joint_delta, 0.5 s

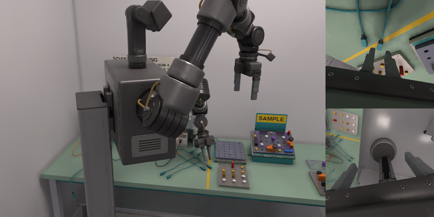R joints 153 -4 -135 101 -28 53 -161, 458 -28 558, 0 0 -100, 0 -100 0, 110. L joints 75 7 132 63 69 -7 114, 518 378 52, 9 -40 -91, 98 22 0, 23. Torso joints 921. Base. Camera -158 -1003 883, 27 90 -33, 96 -29 0

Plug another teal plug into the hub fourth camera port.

R502501501503500499501500 L446485469432495456564500
